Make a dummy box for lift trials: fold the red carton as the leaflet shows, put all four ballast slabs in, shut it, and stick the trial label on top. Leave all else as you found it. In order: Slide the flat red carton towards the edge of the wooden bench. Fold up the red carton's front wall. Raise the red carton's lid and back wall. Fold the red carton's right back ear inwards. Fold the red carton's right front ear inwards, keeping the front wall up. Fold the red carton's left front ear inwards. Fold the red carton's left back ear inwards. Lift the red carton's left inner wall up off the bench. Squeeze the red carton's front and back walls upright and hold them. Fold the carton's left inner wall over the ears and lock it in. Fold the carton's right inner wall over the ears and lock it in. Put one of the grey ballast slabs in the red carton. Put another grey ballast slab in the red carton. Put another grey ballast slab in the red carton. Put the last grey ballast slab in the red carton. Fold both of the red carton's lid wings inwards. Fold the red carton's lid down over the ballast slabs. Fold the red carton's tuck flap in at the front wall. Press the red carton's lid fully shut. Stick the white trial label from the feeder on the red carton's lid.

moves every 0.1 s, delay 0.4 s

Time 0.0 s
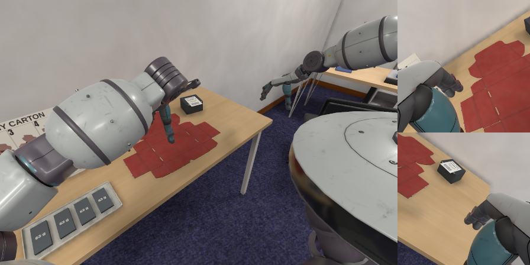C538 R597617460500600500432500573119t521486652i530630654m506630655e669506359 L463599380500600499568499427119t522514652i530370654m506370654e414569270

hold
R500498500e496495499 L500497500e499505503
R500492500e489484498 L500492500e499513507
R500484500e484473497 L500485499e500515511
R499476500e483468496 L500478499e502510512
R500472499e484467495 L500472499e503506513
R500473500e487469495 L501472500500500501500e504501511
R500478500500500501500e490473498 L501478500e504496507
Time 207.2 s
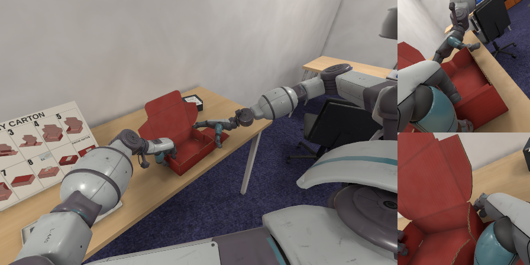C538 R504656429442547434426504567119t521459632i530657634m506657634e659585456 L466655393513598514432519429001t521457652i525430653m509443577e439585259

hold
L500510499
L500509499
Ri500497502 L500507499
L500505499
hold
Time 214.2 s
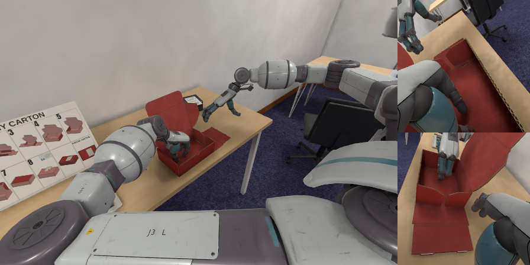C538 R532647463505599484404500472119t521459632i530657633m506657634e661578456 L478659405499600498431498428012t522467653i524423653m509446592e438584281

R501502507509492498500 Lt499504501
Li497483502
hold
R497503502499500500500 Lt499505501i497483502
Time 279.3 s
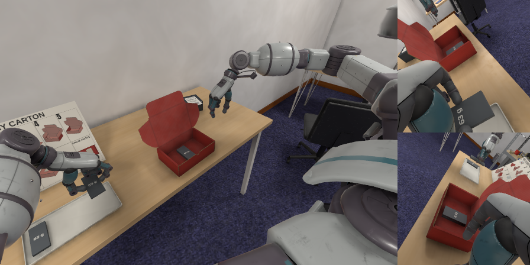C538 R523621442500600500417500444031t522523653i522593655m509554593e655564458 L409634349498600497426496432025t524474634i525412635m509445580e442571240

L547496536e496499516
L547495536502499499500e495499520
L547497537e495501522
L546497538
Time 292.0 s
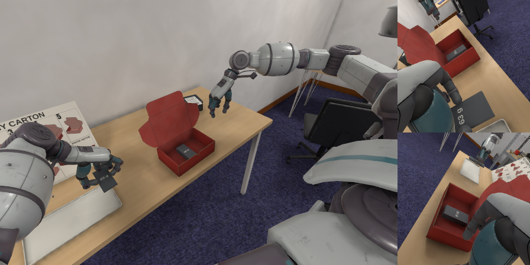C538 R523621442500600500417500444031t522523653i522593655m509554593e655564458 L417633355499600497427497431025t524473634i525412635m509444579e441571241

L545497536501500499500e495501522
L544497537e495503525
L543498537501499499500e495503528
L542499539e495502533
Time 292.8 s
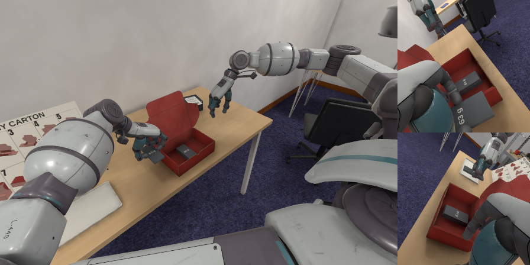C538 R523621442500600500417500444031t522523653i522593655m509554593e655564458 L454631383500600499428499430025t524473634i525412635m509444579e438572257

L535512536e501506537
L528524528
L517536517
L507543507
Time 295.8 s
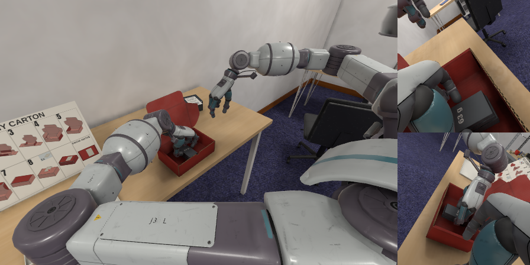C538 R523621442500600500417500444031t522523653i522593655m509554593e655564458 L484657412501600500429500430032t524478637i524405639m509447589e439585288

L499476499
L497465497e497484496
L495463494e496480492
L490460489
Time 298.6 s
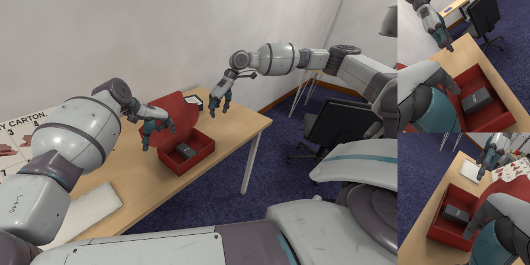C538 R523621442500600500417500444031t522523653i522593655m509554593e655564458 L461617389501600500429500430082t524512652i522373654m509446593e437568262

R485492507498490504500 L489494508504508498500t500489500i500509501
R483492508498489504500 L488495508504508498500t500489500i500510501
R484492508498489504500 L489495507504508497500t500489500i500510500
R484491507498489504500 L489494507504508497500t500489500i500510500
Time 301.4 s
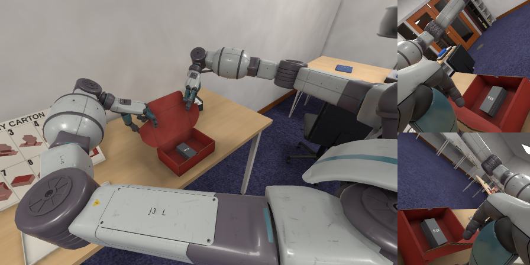C538 R487618453480595477477473407031t522523653i522593655m509554593e602576452 L443619410524595519406528480030t521477653i522406655m509446593e439578295

R502500495501519494500 L505500498494481501500e498491477
R503499494501519494500 L506500497494481500500e498489480
R503499494499519495500 L506499497494481499500
R502499494497519495500 L506500498495481498500t502500501
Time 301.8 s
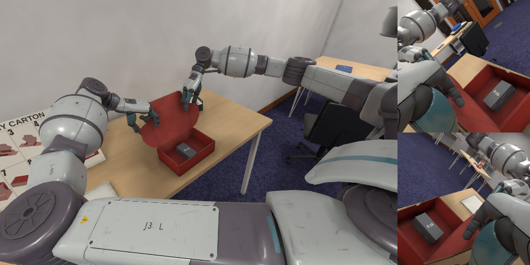C538 R487618451483598486455480413031t522523653i522593655m509554593e611575455 L444619409515598516412521457031t521477653i522406655m509446593e438577286

R501499495496519496500 L506501499496481496500
R500499494496519497500t500500501 L507501500497481496500t503499501
R500499493496519498500e518490503 L507500500498480495500
R501499491495519498500e515488503 L508499500498480495500t504498500m500500499
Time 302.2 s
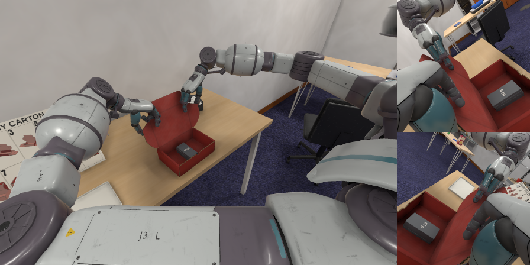C538 R488618449490599490429486431031t521523653i522593655m509554593e619570457 L447618408511599509429514431031t520478653i522406655m509446593e437573279

R500498490495518500500t502501500e517491502 L510498501501482494500e500494481
R498498487494516504500e519498502 L513498502504484494500t504498500
R497497485494507509500m499501501e517508501 L514497503508493495500
R497497485496496512500t504502500 L515497503512503496500
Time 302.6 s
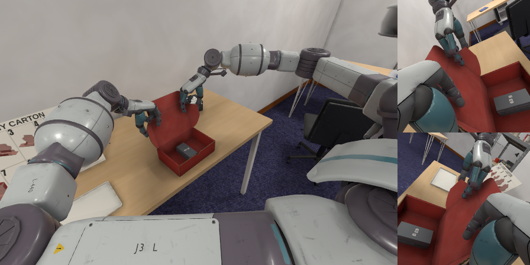C538 R488618446492599487413487453032t520522654i522593655m509554593e625567458 L449619408514599508451514414032t520478654i522406655m509446593e437571272

R497498487497490513500 L513498503513510497500t503498499m500500501
R497498489498488512500t503504500 L511499503513512498500t502497499
R496498490497487512500m501500500 L510498504512513498500t501497499
R497497491497487511500t502505499 L509497503511513497500
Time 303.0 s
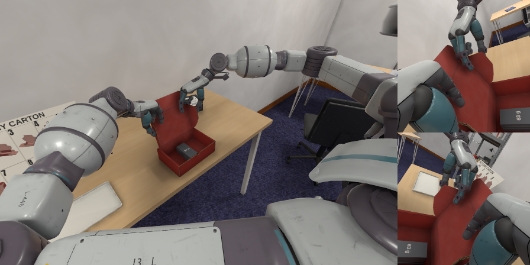C538 R487617441485597483407480469033t520521654i522593655m509554593e632565459 L454617409518597515466520408031t522478654i522406655m509446592e437570266

R504494503497491507500t501506499 L497494496507509497500t500496500
R512488518498497503500e509502501 L482488488
R518484529498501500500 L471483481499499498500
R520483531497503498500 L470483479498497497500t499497500e500491487
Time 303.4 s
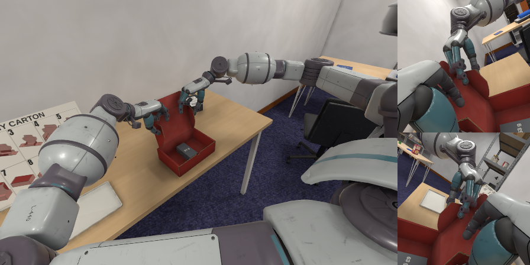C538 R485615436470592475420461454033t522520654i522593655m508555593e633577458 L460616411526592529452539421032t523479653i522406655m509446593e438577264

R516488528495506495500t499501500 L472489484496494494500
R510495525492510492500t499499500 L476496491493490491500t499501500
R504502520490512491500t499497500 L479502496491488490500t499502500
R501503518489513491500t499497500 L482503498490487490500t499503500
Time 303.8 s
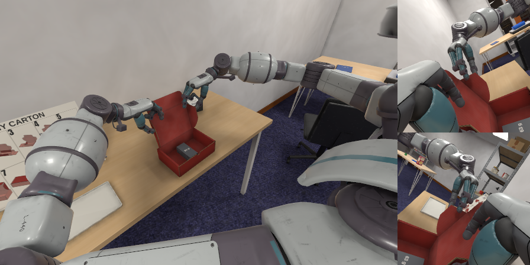C538 R490610443467590471424457452029t523525653i522593655m509555593e636581458 L452611406530590532450543425029t523476653i522406655m509446593e438580262

R501504517489513490500e503490501 L484503498490487489500
R502502515490513491500e502488502 L485502498491487490500
R502501511493509494500 L489501499494491493500
hold
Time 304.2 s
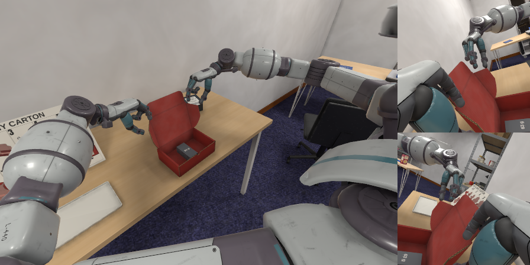C538 R494609452472589465414460468030t522524653i522593655m509555593e640578458 L443609402537589527466540415029t522476653i522406655m509446593e438577258

R500500501500501499500 L500501500
hold
hold
R492504500497504495500 L497504507494496497500e498494510
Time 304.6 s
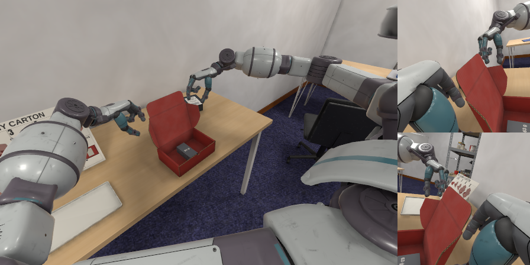C538 R495609457476587457407467486031t522523653i522593655m509555593e641575459 L438610401544587523484533407031t522477653i522406655m509446593e438575258

R484509501493508489500 L497509515488492493500e497490518
R479511496491510486500 L502510520486489491500
R481512489491511486500 L509512518487488491500
R484509479491512488500 L520509515488488491500
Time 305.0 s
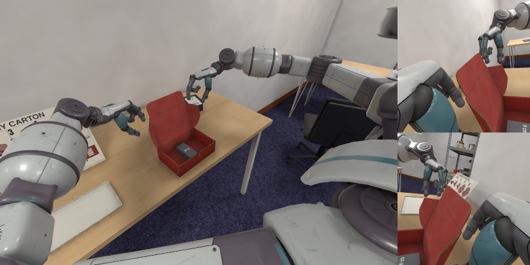C538 R495610457476587458406468487031t522523653i522593655m509555593e641574459 L438610401544587523485533407031t522477653i522406655m509446593e438575257

R488506472492512490500e492484500 L528506512490489492500
R494503470497505497500e499490500 L530503507497496497500
R499501472502497504500e505500500 L528501502505503502500
R506502476505494511500e517511501 L524501494511506505500
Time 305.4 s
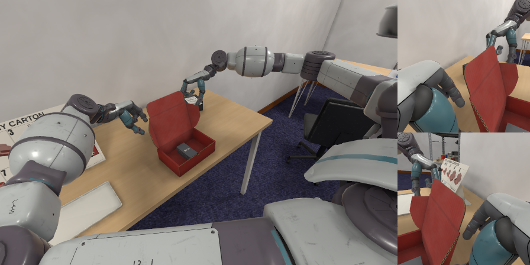C538 R488614455485585450401484502031t522523653i522593655m509555593e633570459 L439614408551585514500517401031t522477653i522406655m509446593e437572265

R513503478506494514500t501501501 L522503487514505507500
R519504480507496516500 L521504481516504507500t501498500
R521504480507497518500 L520503479517504507500
R521507481507497518500t501502500 L519507479517504507500
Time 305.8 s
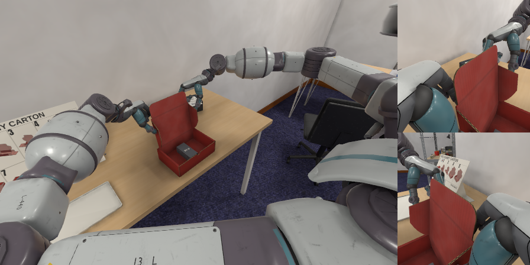C538 R485615443486584447401488508032t521522653i522593655m509555593e631566459 L452616410554583514506513401032t521479653i522406655m509446593e437571266

R520509482507496517500 L518510481517504507500t501498500
R517513484507495516500e529535493 L516514483517504506500e510516471
R516517485507495516500e526540490 L515517484516505506500t502498500
R515520487507494516500e523546487 L513520485516506507500
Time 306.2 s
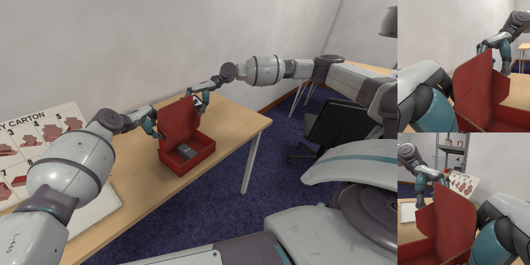C538 R492616435469584455406466500032t521522654i522593655m509555593e644574459 L460617403546584529497534406031t521478653i522406655m509446593e439576253

R514521488507493516500t501501500 L513520486516507508500
R513523489508493516500 L511523487515507508500
R512523490508492514500i499499500 L510523488514508508500i500501500
R510516494507492504500 L505517490504508507500
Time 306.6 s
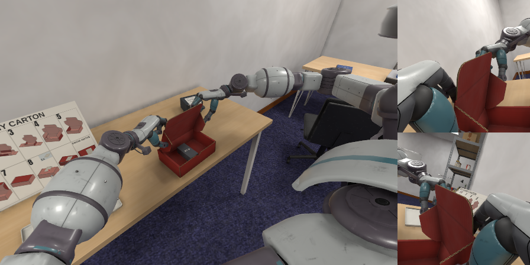C538 R497620429456580461415449491031t521523653i522593655m509555593e656587456 L465621398541580544489552415031t521477653i522406655m509446593e443582241

R508508500505493492500 L500508492492507505500i500502500e497496505
R507501505504494485500 L496501494484506504500
R507502505504494482500e485460515 L496504493481506504500t499501500
R506504501507494483500e483461514 L498504493483506507500i500503500
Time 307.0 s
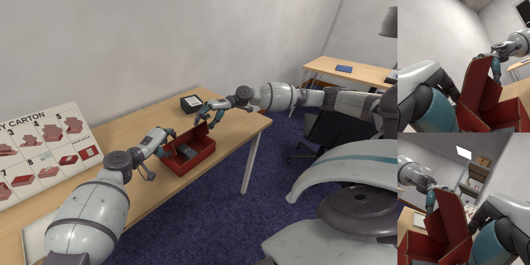C538 R502628424443574465429434476031t522523653i522594655m509555593e663606449 L470629393537574556475567430030t522476653i522406655m509446593e447592234

R506506497510493485500t500499500i500498500 L502508494485507510500i500504499
R506511494512492486500 L505511494486508512500
R505509495513492487500 L505510495487508513500
R503506496509495492500 L504507496491505509500i500504500
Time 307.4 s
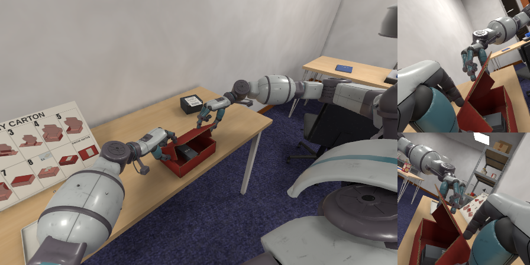C538 R507631425461586465421450464031t522523654i521594655m509555593e660597452 L469632389536585537462550422030t522476653i521405655m509446593e445588238

R501502498504498496500 L502503498496502504500
Ri500501500
hold
R500501500501499500500 L501501500499501501500
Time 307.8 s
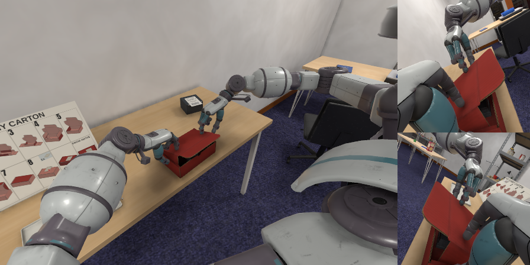C538 R510635424481596477418472450031t522523653i522593655m509555593e653586456 L470636385524595518448528420030t522477653i521406654m509446593e442584244

R500505498503497496500 L503505500496503503500
R501509496506494492500 L505510499492506506500
R501511494508492490500e476485503 L506512499489508508500
R503509494508492489500 L505512498489509508500i500501500
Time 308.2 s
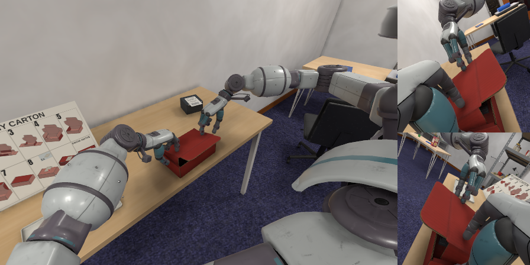C538 R510636423483596479418474449031t522523653i522593655m509555593e651584457 L471636385523596517447526419030t522477653i522408655m509446593e442584245

R509492486505499493500 L503508499492506505500
R516474475502508498500 L501504499
R515472464500515504500e526479501
R508485456499517507500 L501498499500500501500i499500500
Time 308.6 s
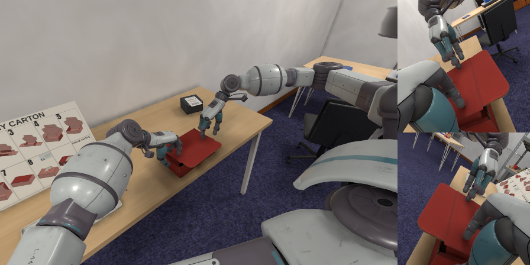C538 R511639422495599486421487440032t522523653i522594655m509555593e646581458 L472640384515599504438513422029t522477653i522408655m509446593e441584250

R502496452498518508500 Li500499500
R499500453498517509500 L499501501
R499507460497514510500 Li500498500
R501517469497510510500
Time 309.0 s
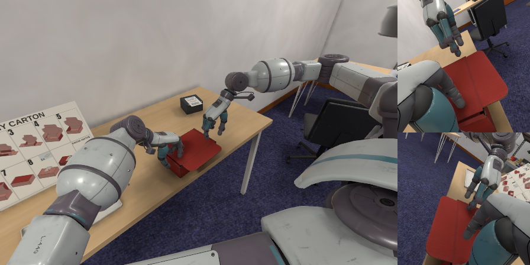C538 R515632414496599489415491447032t522522653i522594655m509555593e649573458 L472642384512599499435507424029t521477653i522409655m509446593e440584255

R501525482497505509500
R501528493498501508500 L500500502i499499500
R500522500499500506500 L497490514499502501500
L494477531498504502500i499499500e494495537
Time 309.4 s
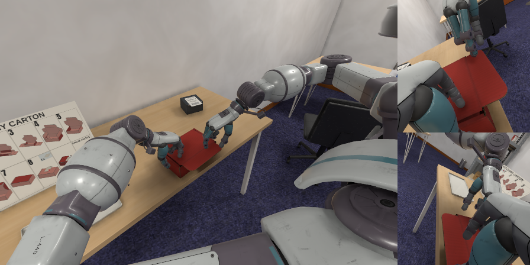C538 R515633394481598490407478470032t522522653i522594655m509555593e652574458 L472641383512599499435507424030t521477653i522407655m509446593e440584255

L494475546498505502500e493494554
Ri500499500 L496486553498504502500e496498560
L498498556498502501500i500501500e500503561
L499503556499501501500e503504560
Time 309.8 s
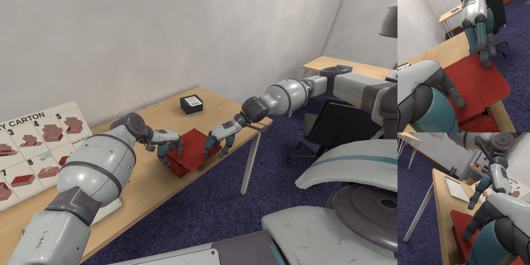C538 R515641390471595488409469473032t522522653i522594655m509555593e656586456 L472639387511599499434506425030t521477653i521407655m509446593e440584257

L500506556499501502500e506504559
L500508555499502502500e509504558
L501513547
L502523535
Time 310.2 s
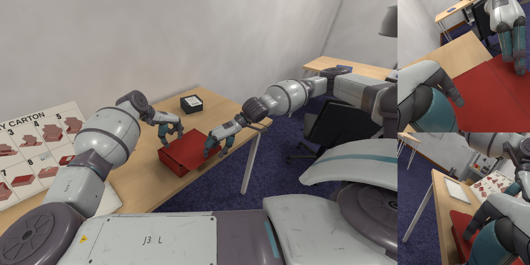C538 R515642391471595488409469473031t522522653i522593655m509555593e657587455 L470634408510599495430503428030t521477653i521407655m509446593e438583280

L503530518501500502500
L503531504
L505524494
R500501500 L507514492e498502491
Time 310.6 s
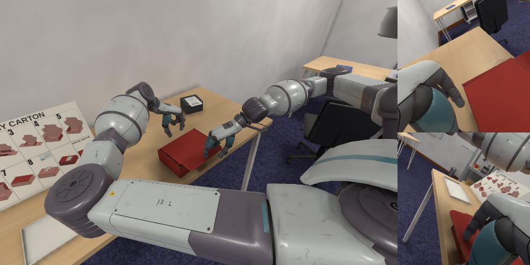C538 R515642391471595488409469473031t522522653i522593655m509555593e657587455 L471638428508599493429501430030t521477653i522407655m509446593e442585303

R500506500500499500500e499498500 L505504494e498498493
R501514500500498500500e499500500 L503501497500500500500
R500518501501498500500
R500519501501497500500
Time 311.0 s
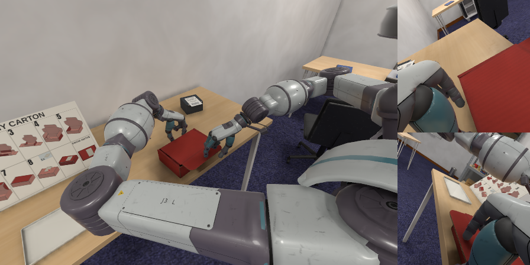C538 R514642391471595488409469473031t522522653i522593655m509555593e657587456 L473649430507600493428500430030t521477653i522407655m509446593e444591307

R499516502502495500500i500499499 L500500500
R498514503503492500500
R495510505504488501500
R494506506504484501500
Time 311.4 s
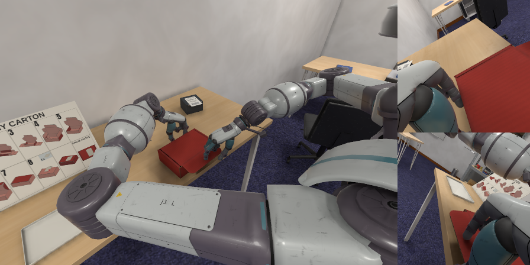C538 R515646391470595488410468471032t522522653i521594655m509555593e656587455 L474649429507600493429500430030t521477653i522407655m509446593e444590305

R492502509505484501500
R490500512505486501500i500499501e480476504
R489497512504489501500t498501500e486494501
R489493512502491501500t494502499e492504500
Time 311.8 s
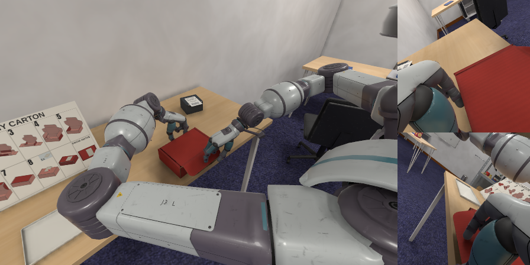C538 R514650392469594488415467458032t522522653i522594654m509555593e654583456 L474649429507600493428500430030t521477653i522407655m509446593e444590305

R491487510502494501500t491503499e496502500
R493485507t490503499i499502500e496498500 Lt502500500
R494482504t491502499e498491501
R495481503t492502499e498489501
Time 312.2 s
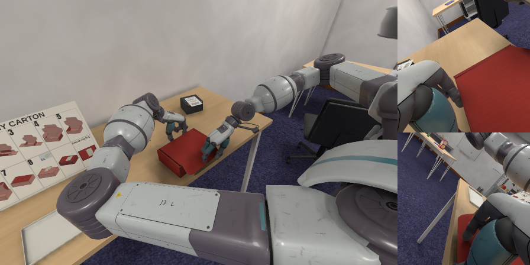C538 R511650395470595487425468441032t528521654i522591655m509555593e647574458 L473649429507600494429500430030t520477653i521407655m509446593e444590305

R496482503501501501500t493502499
R496483503501502501500t494501499
R496485503501505501500
R496487502502508501500 Lt502500500
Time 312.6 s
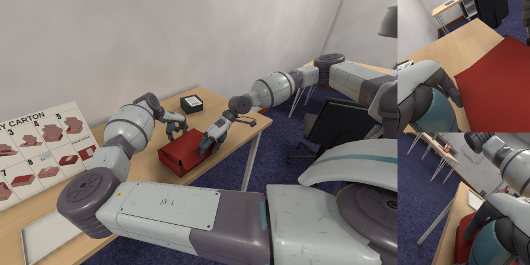C538 R509645398470595487428469439031t522523653i521593655m509555593e647574458 L473649429507600494429500430030t521477653i521407655m509446593e444590305

R496492502502511501500t496500500e499476501
R496496501501512501500e502497500
R496500502501513501500t500500501e507523499
R497504503502510502500t504499501e509534498
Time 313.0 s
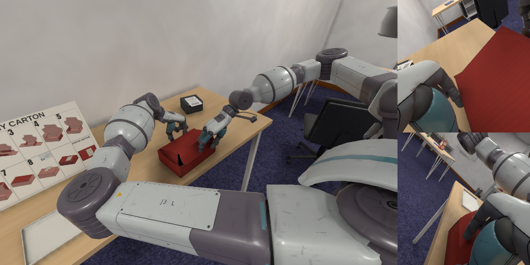C538 R508639399469595490424469442030t520524653i521593655m509555593e646568459 L473650429507600493429500430030t521477653i521407655m509446593e444590305

R498510503503507502500t505499501e508534498
R500514502503504502500e507528498
R500514500503502502500t502500500
R501514500 Lt502501501
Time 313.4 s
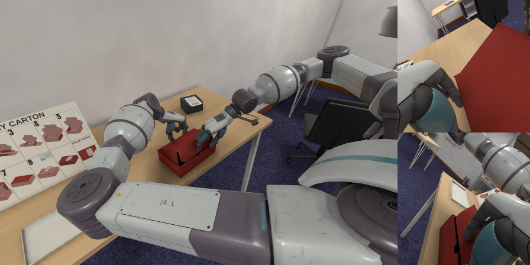C538 R506637399467594496417469453030t516523653i522593655m509555593e647566459 L473650429507600494429500430030t521477653i521407655m509446593e444590305

R501515500m499500500
R501512501
Ri498500500 Lt503501500
hold
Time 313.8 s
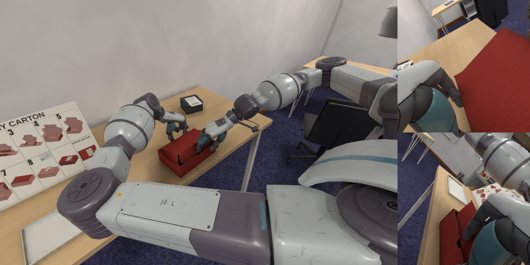C538 R506642400464593501416468457031t521523654i522593655m509555593e649577458 L474650429507600494429500430030t521477653i521407655m509446593e444590305

hold
Ri498501500m501500500
R501501499501501499500 L500496501
R507498493504502501500 L495484505t503501500
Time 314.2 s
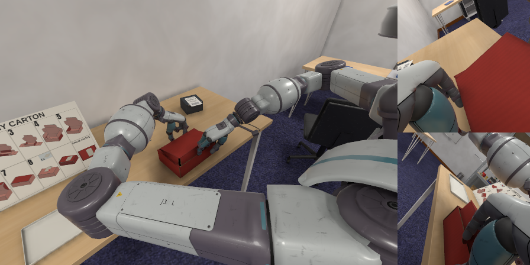C538 R507645399464593502416468457031t521523653i522593655m508554593e650580457 L473649429507600493429500430031t521477654i521407655m509446593e444590305

R512491487506503500500 L491469507
R510475488506501495500i499500500 L491455501t500500499e496479501
R502462494505499490500i500499500 L493453488500499501500t498499500e493477488
R494458499503497486500 L491463468501498501500e489481466
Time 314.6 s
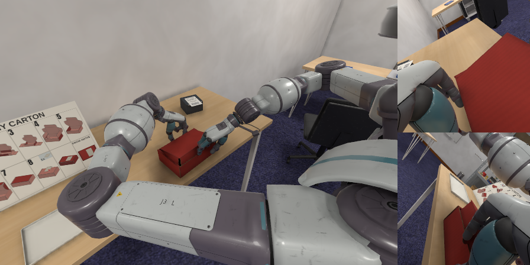C538 R507645399464593502416468457031t521523653i521593655m509554593e650581457 L473649429507600493429500430031t521477653i521407655m509446593e444590306

R487464502501495484500 L490478452502498501500e488489448
R478475507500491485500 L488486443502497502500t499500500e489491438
R471485512498488488500 L488487442502497502500e493492437
R467492514496487490500 L489489443501497501500e496491438
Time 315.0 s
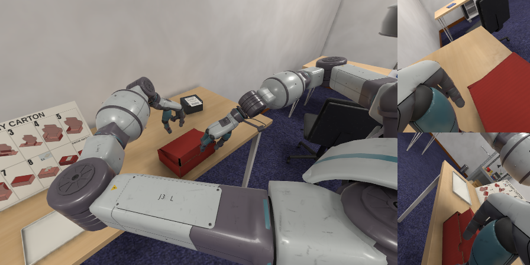C538 R510635396471595510413478455031t521523653i521594655m509554593e649576458 L470631428506600494429500429031t523478653i521407655m509446593e442583305

R466494516496487490500 L489489444501497501500
R466496515496487490500 L489489444501497502500
R469495512496488492500 L490490449501498501500
R481497506498493495500 L494494469501499500500
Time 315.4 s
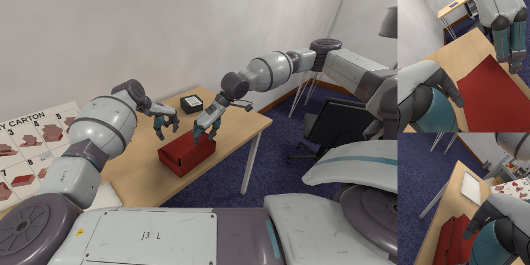C538 R502626399488599507417494444031t521523653i521593655m509554593e634558459 L465625405503600498432500427031t521477653i521407655m509446593e438579282

hold
L501500501
hold
hold
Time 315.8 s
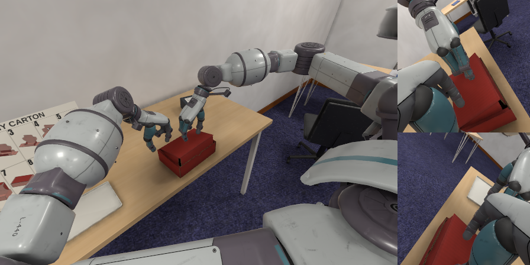C538 R490625404500600500428499431031t521523653i521593655m509554593e617561457 L460621385501600500435501424031t521477653i521407655m509446593e438575258

hold
R499500499 L499501498
R499500500 L499501499
hold
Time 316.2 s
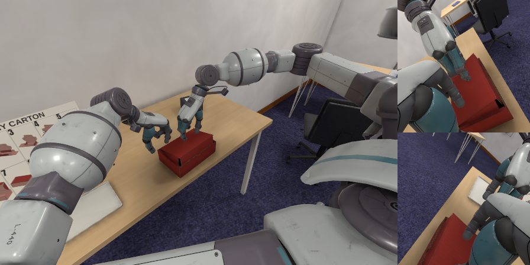C538 R490625405500600500428500430031t521523653i521593655m509554593e614561456 L460621384501600500435501424031t521477653i522407655m509446593e439575255

hold
hold
R504511496500498500500
R508521493500497500500e505509501
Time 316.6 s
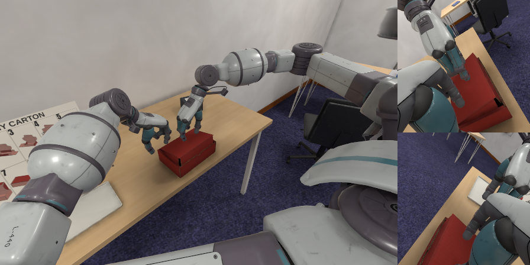C538 R489625405500600500428500430031t521523653i521593655m509554593e614561456 L460621383501600500435501424031t521477653i522407655m509446593e439575255

R509526492e505510501
R507522494e505508501
R506522494e504511501
R505521495e502510500
